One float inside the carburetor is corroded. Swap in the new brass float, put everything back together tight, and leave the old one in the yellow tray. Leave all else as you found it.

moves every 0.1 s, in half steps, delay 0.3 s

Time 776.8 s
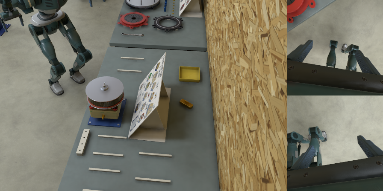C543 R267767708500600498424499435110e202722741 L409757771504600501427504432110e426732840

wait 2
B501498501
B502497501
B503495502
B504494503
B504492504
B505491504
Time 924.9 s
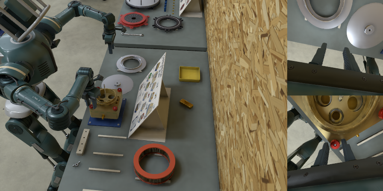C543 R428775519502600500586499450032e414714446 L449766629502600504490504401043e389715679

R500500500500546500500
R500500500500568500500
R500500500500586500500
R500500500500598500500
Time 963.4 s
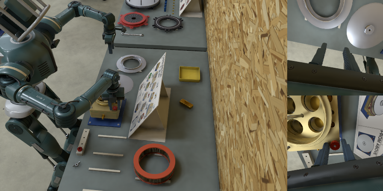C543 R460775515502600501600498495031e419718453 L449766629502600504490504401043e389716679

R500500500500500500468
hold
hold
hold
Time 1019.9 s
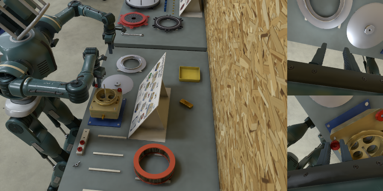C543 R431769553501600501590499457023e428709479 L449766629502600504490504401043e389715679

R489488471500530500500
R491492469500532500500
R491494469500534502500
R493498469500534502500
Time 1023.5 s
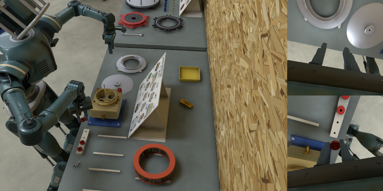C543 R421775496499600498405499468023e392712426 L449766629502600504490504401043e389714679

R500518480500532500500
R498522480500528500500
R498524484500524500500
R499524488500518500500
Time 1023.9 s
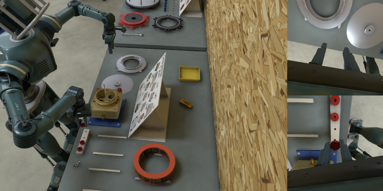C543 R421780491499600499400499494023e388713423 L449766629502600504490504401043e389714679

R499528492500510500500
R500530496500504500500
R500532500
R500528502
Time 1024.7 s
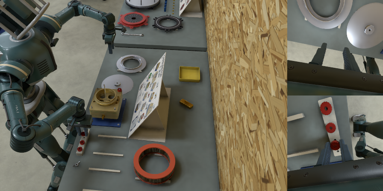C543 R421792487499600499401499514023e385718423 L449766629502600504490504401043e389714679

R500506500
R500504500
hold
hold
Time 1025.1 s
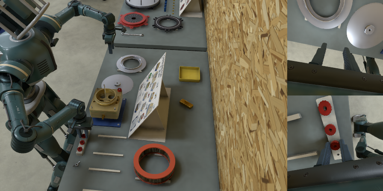C543 R421795487499600499401499514023e385719423 L449766629502600504490504401043e389714679

R500502500500500500515
R500502500500500500509
hold
hold
hold
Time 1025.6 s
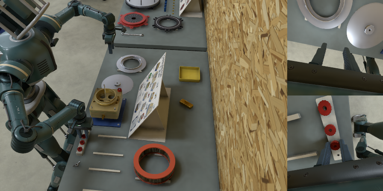C543 R421796487499600499401499514026e385719423 L449766629502600504490504401043e389714679

hold
R500496500
R500494500
R500490500
R500484500
R502480502500504500500
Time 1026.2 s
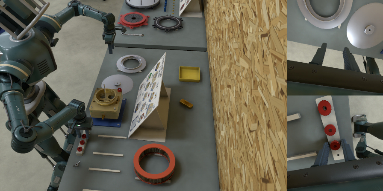C543 R421795487499600499401499514032e385719423 L449766629502600504490504401043e389714679

R504476502500508500500
R509474505500516500500
R513472509500524500500
R515470513500530500500e517486506
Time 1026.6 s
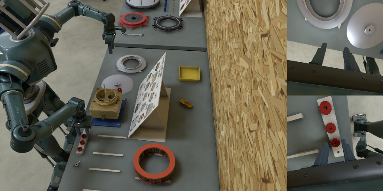C543 R421792487499600499401499516032e385718423 L449766629502600504490504401043e389714679

R515468513500532500505
R517466512500534500500
R517468512500534500500
R517468512500534500497
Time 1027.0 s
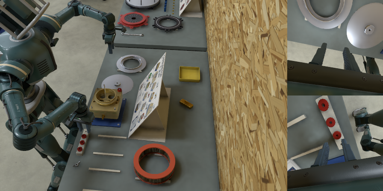C543 R424785489499600499406499535032e387716423 L449766629502600504490504401043e389714679

R515468513500534500500
R517468514500534500500
R517468514500534500500
R517472514500534500500
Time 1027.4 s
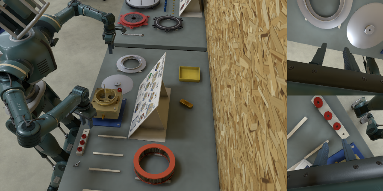C543 R429777492499600500421499561034e392713426 L449766629502600504490504401043e389714679

R520474516500534500500
R524480520500534500500
R526486522500534500500
R527492526500536500500
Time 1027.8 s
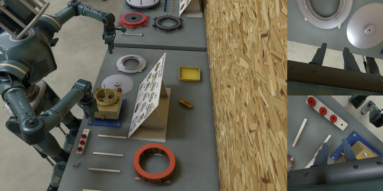C543 R432771495498600500437499578034e395712428 L449766629502600504490504401043e389714679

R529494525500536500500
R529494525500534500500
R529494527500534500500
R529494527500534500500
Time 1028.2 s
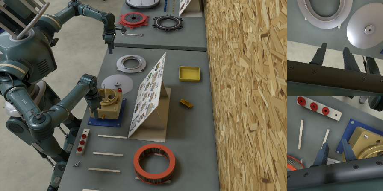C543 R438768500498600500460499592034e401711432 L449766629502600504490504401043e389714679

R529494525500534500500
R529494525500534498500
R529496527500534498500
R529496527500534500500
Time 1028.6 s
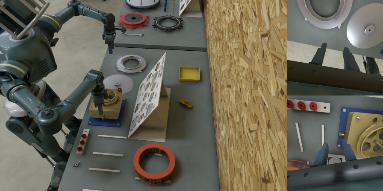C543 R445767505498600501486499599034e408711438 L449766629502600504490504401043e389714679

R527494528500534500500
R527494528500534500500
R529494525500534500500
R531494525500536498500
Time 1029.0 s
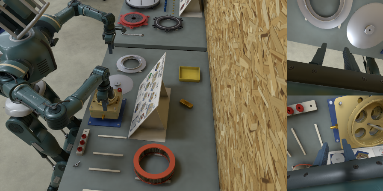C543 R451766511498600501513499599034e413711445 L449766629502600504490504401043e389714679

R529494527500536498500
R529494527502534500500
R529496527502534500500
R525496528500534500500
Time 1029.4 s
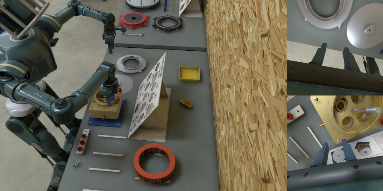C543 R457764517499600501539499592034e418711452 L449766629502600504490504401043e389714679

R521496528500532498500
R515498531500532498500
R509500531500534500500
R503502534500532500500
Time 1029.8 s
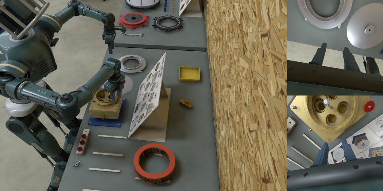C543 R463763523499600502562499578034e422710459 L449766629502600504490504401043e389714679

R499502536500532500500
R497502536500532500500
R497502536500532500500
R497502536500532500500
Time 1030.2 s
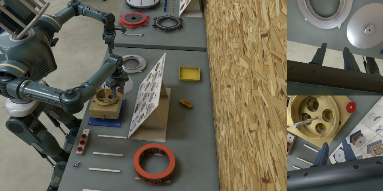C543 R465763530500600502580499560034e425710466 L449766629502600504490504401043e389714679

R499502536500532500500
R499502536500532500500
R499502536500532500500
R497502536500530500500
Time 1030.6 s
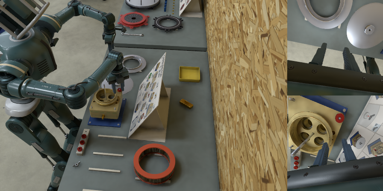C543 R464764538500600501592499538034e427711472 L449766629502600504490504401043e389714679

R499504534500530498500
R499506530500528498500
R498508526500524500500
R500510520502518500500
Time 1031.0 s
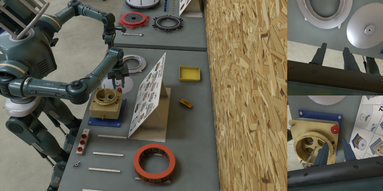C543 R463764546500600501599499515034e428711480 L449766629502600504490504401043e389714679

R501512512502510500500
R499510506500504500500
R498508502
hold
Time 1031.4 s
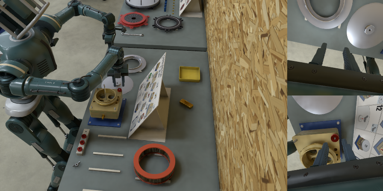C543 R463766551501600501600499498034e429712485 L449766629502600504490504401043e389714679

hold
hold
R500504500
R500506500
R500512500
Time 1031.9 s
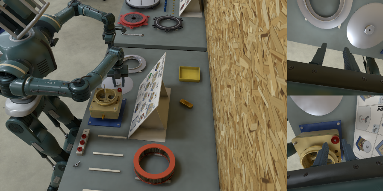C543 R463768551501600501600499497034e429713485 L449766629502600504490504401043e389714679

R500516500500500500503
R500520500
R500522500500500500494
R500522500
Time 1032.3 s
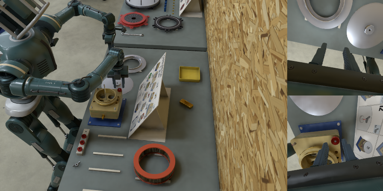C543 R463770551501600501600499497035e429714485 L449766629502600504490504401043e389714679

R500520500
R500514500
R500508500
hold
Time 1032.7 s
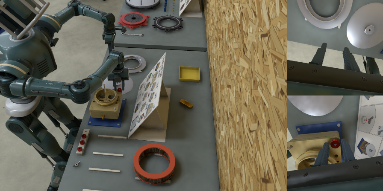C543 R463774551501600501600499497031e429716485 L449766629502600504490504401043e389714679

hold
R500500500500500500468
hold
hold
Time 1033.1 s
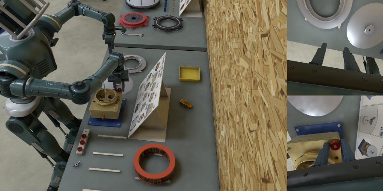C543 R463776551501600501600499498031e429717486 L449766629502600504490504401043e389714679

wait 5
R498500498
hold
hold
R498498498500492500500
R498498498500484500500
R498498498500470500500
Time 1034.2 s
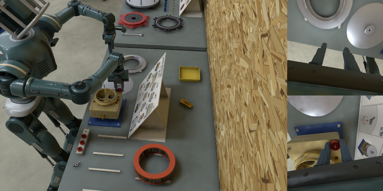C543 R463776551501600501600499497023e429717485 L449766629502600504490504401043e389714679

R498498498500456500500
R498498498500440500500
R498498498500428500500
R500498498500418500500
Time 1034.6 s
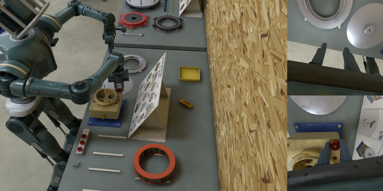C543 R463776551501600501600499510023e429717485 L449766629502600504490504401043e389714679

R500498498500410500500
R500500498500404500500
R500500498500402500500
R500500500500400500500
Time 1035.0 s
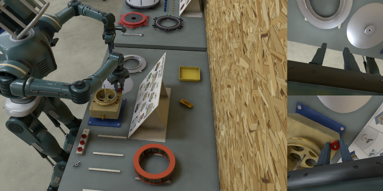C543 R464776552500600502581499558023e429716485 L449766629502600504490504401043e389714679

R500500500500400500500
R500500500500400500500
R500500500500400500500
R500500500500400500500
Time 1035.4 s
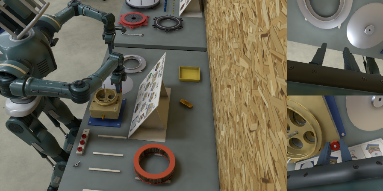C543 R464776552499600501520499598023e429715485 L449766629502600504490504401043e389714679

R500500502500400500500
R500500502500400500500
R500500502500400500500
R500500502500400500500
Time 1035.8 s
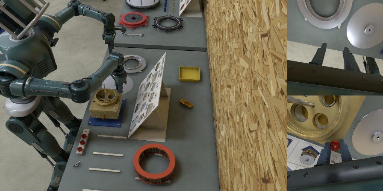C543 R464776552498600500446499584023e429715485 L449766629502600504490504401043e389714679

R498500502502398500500
R498500502502398500500
R498500504500398500500
R498500504500400500500
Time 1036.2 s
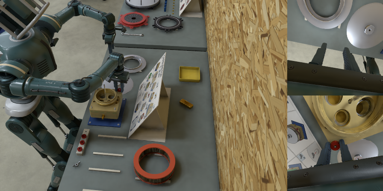C543 R463776553499600499403499524023e429714485 L449766629502600504490504401043e389714679

R496500502500400500500
R496500502500398500500
R496500502500400502500
R496500502500400502500
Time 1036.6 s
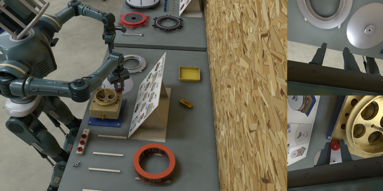C543 R463776553500600498414499449023e429713485 L449766629502600504490504401043e389714679

R496500502500398502500
R496500500500398502500
R496500500500402500500
R496500500500410500500
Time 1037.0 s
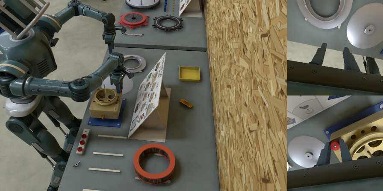C543 R463776552501600499473499404023e429713485 L449766629502600504490504401043e389714679

R496500500498424502500
R496500498498446502500
R496500498500466500500
R496500498500484500500
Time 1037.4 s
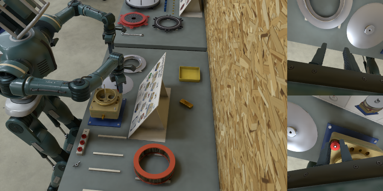C543 R463776552502600500545499411023e429713485 L449766629502600504490504401043e389714679

hold
hold
R496500498498500500514
R496500498498500500509
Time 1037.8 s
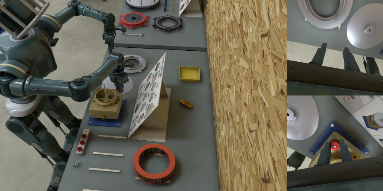C543 R463776552502600501569499428023e429713485 L449766629502600504490504401043e389714679

hold
hold
hold
hold
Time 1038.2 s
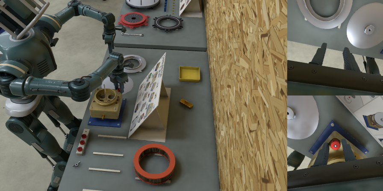C543 R462776551502600500569499428032e429713485 L449766629502600504490504401043e389714679

R500500500500502500500
R500500500500512500500
R500500500500524500500
R500500500500546500500
R500500502500568500500
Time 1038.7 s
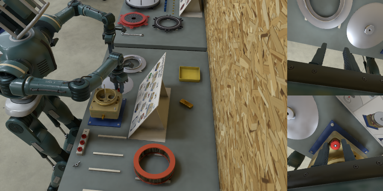C543 R462776551502600500568498427032e429713485 L449766629502600504490504401043e389714679

R500500502502586500500
R500500500502598500500
R502500498500602500500
R500500500500602502500
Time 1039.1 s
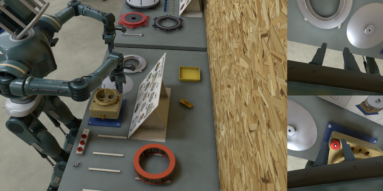C543 R462776552502600499533498405032e429713486 L449766629502600504490504401043e389714679

R500500500500602500500
R500500500500602500500
R500500500500602500500
R500500500500602500500
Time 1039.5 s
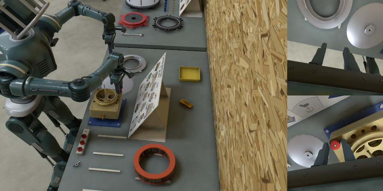C543 R462776553500600499457499410032e429713485 L449766629502600504490504401043e389714679

R500500500500602500500
R500500500500602500500
R500500500500604500500
R500500500500604500500
